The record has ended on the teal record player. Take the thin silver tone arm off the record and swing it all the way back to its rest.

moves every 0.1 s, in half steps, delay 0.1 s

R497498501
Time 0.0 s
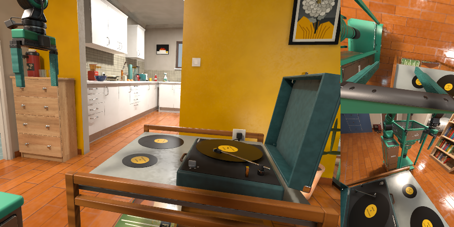C510 R384507427500600500521500598128e411413344

R514502504501502498500
R540506505503506499500
R569512507505510498500
R595514508508512497500
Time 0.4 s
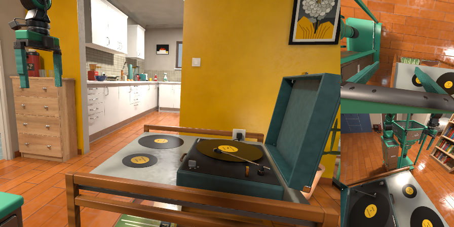C510 R390508428501600502524498597128e413412343

R603516510511512496500
R612518509511516496500
R610518510511516496500
R612518509511514496492
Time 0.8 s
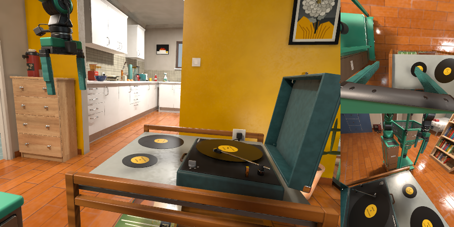C510 R412512429504600509534491594128e426411338

R608518510509514495500
R612520509509516495479
R608522510511514496500
R612522509511514496486
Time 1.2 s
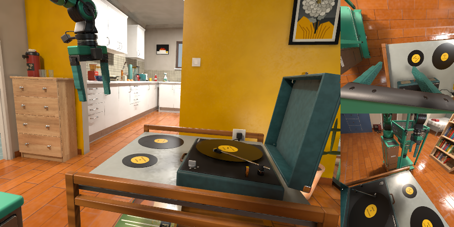C510 R436517431508599515543483589107e437411334

R608522510511514496500
R608524510509516495487
R610526509509516495500
R605524510511514496487
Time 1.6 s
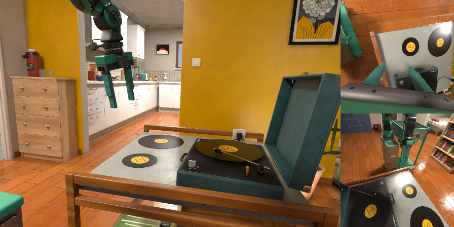C510 R460522433512597520552476582081e447413331

R610526509511514496500
R608528510511514496488
R608528510511514494500
R610530510511514494487e562542493
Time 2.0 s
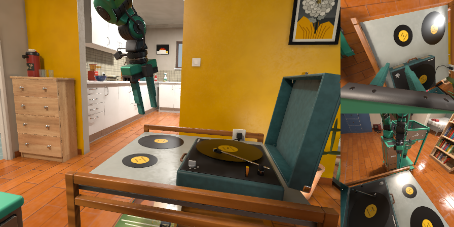C510 R486529435518595526561468573056e458419329

R607530511511516496500e563546496
R608534510511516496487
R607534511511514494500
R607536511510514493488
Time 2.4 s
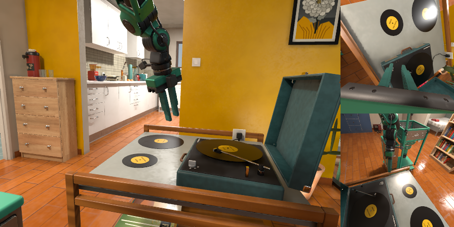C510 R506534437523593530566462565030e466425330

R605540510509514495500
R598540512511514496500
R602546511509512495500
R598548512
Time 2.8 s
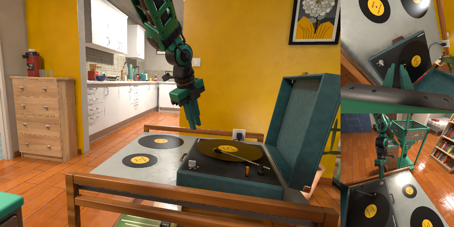C510 R529544439529590533572457555018e474436332

R587550511
R577548509
R560540508
R541528506
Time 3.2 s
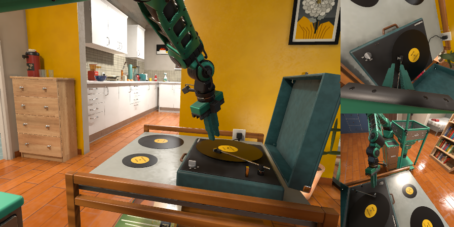C510 R547554441530589534572456554018e480450336

R524518504
R510510502
R504502502
hold
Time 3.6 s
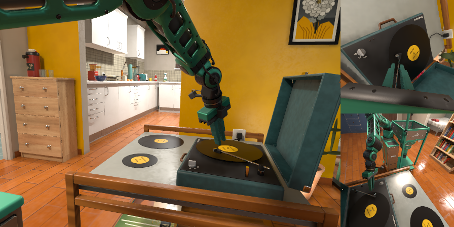C510 R552558441530589534572455554018e481456339

hold
hold
hold
hold
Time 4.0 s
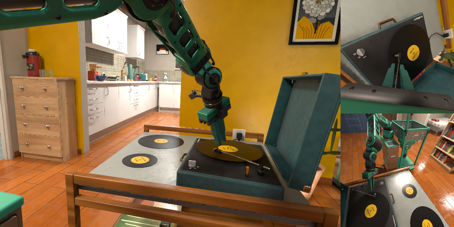C510 R553558442530589534572455554018e481457339

R496498500
hold
R496498500
hold
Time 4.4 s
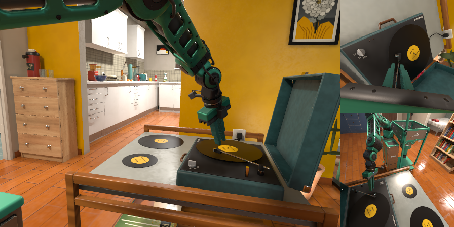C510 R552558442530589534572455553018e481456339

hold
R507508503
R516520507
R519534511
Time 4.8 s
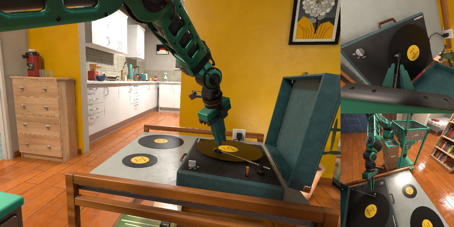C510 R554559442530589534572455554018e481457339

R518536515502500501500
R517542516
R515542516
R509532515
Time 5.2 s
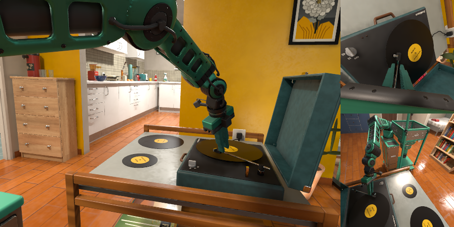C510 R558569446529589534572456553018e481470345

R505522509
R501510503
hold
hold
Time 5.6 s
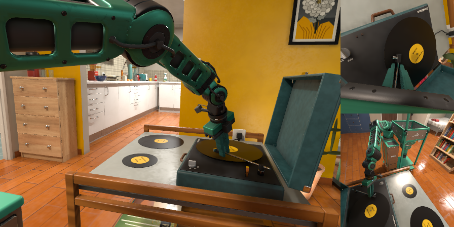C510 R559572447529589535572456553018e481475347

R498498499500500500489
R498498499
R498500499
hold
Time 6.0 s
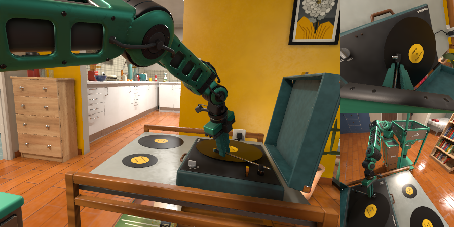C510 R559572447529589535572456553018e481475347

hold
hold
R496498498500500500500
R496498498500500500497
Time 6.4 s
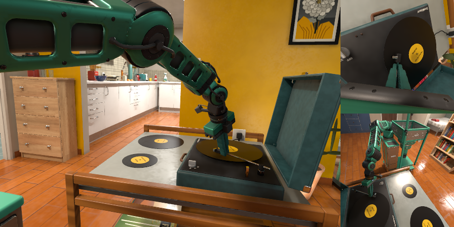C510 R559572447529589535572456554007e481475347

hold
hold
R488498492500494500500
R481498485500486500500
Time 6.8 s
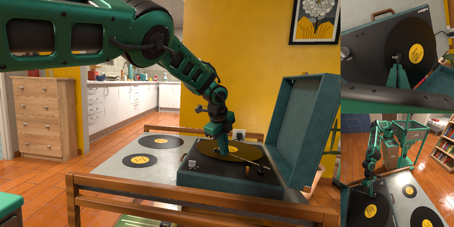C510 R559572447529589535571455555006e481475347

R471498476501478503500
R465498466501470503500
R463498461499466502500
R465498460500466500500
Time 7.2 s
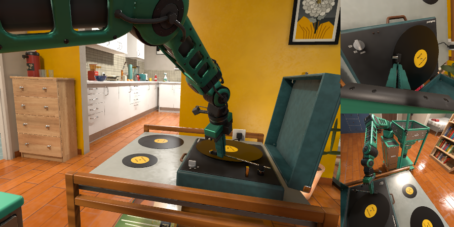C510 R554572442522589540558455568006e486466338

R469498457499468502500
R471498458499468502500
R474498460499472502500
R481498465499476502500
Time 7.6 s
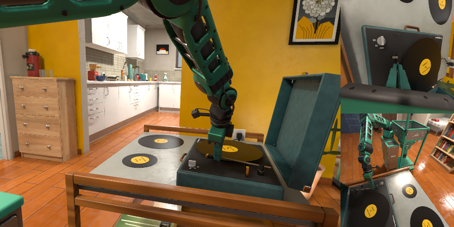C510 R548572433511589544539455581006e491458327

R486498474499482502500
R488498479499488502500
R491498487499494502500
R493498492499498502500
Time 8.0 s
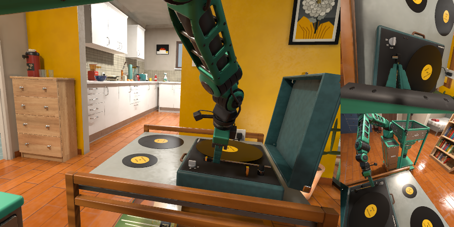C510 R546572428505589545527455585006e494456322

R494498495499500502500
hold
hold
R498498499500500500500
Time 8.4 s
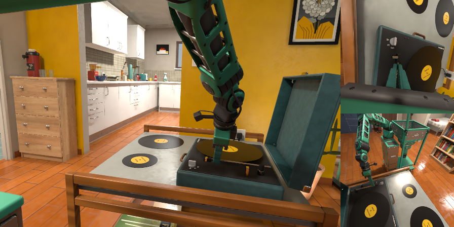C510 R546572428505589546526455585006e494455321

hold
hold
hold
R498498499500500500500
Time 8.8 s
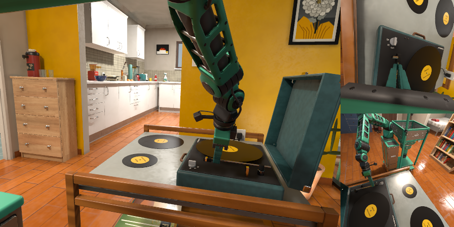C510 R546572428505589546526454585006e494455321

hold
hold
hold
R498498499500500500526
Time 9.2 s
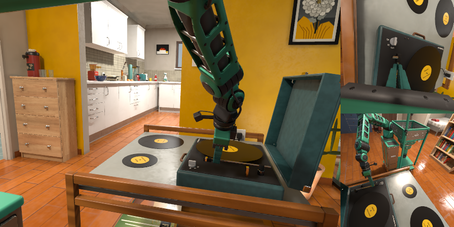C510 R546572428505589546525454585006e494455321

hold
hold
hold
hold
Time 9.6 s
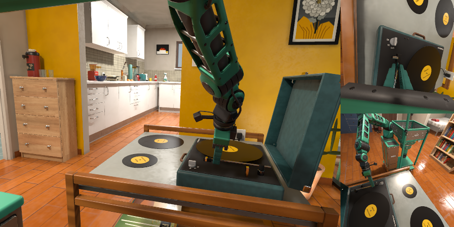C510 R546572428505588546525454585029e494455321

hold
R499494497
R496482489497502503500
R494464480
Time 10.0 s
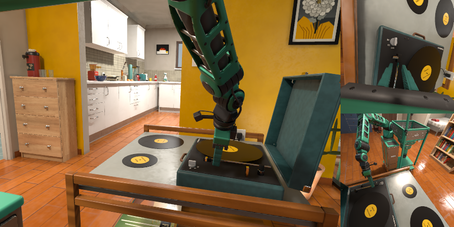C510 R546572427504589546525454585032e494455321

R489440471499502502500
R487424466
R480414467
R477418470
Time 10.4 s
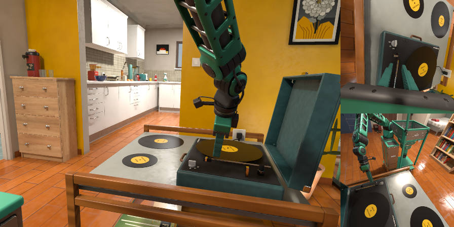C510 R544559421504589545527455585032e492445315

R475432478
R480456486
R487476494
hold
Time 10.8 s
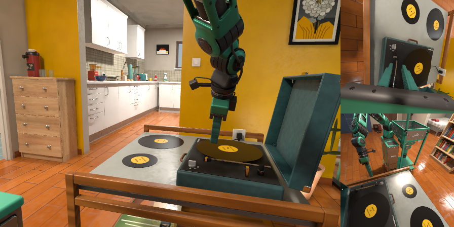C510 R540546417504589545527455585032e488434309

hold
R499498502
hold
hold
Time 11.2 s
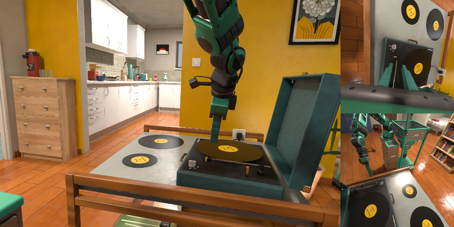C510 R540546417504589545527456585032e488433308

hold
hold
hold
hold
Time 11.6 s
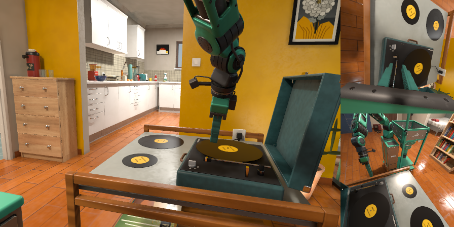C510 R540546417504589545527456585032e488433308

hold
hold
hold
hold
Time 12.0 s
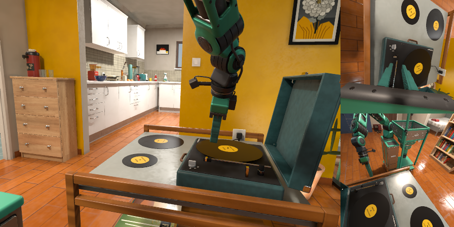C510 R540546417504589545527456585032e488433308

hold
hold
hold
hold
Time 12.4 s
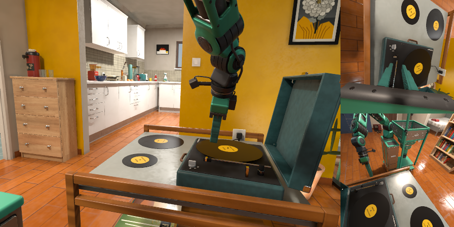C510 R540546417504589545527456585032e488433308

done
